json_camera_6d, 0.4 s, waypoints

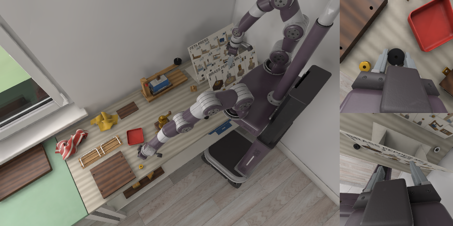R 390 -340 1353, 7 50 86, 43 -80 43, 72. L -185 260 1400, -35 28 89, 43 -80 42, 46. Base. Camera 1345, -7 -50 -86
{"right": {"position": [0.390, -0.340, 1.353], "rotation": [-0.902, -0.337, 0.271, 0.427, -0.796, 0.429], "gripper": 0.072}, "left": {"position": [-0.185, 0.260, 1.400], "rotation": [-0.828, -0.537, -0.162, 0.435, -0.797, 0.420], "gripper": 0.046}, "base": [0.000, 0.000, 0.000]}

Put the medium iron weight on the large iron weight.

{"right": {"position": [0.390, -0.340, 1.353], "rotation": [-0.901, -0.337, 0.271, 0.427, -0.796, 0.429], "gripper": 0.072}, "left": {"position": [-0.187, 0.257, 1.393], "rotation": [-0.828, -0.537, -0.162, 0.434, -0.797, 0.421], "gripper": 0.035}, "base": [0.000, 0.000, 0.000]}
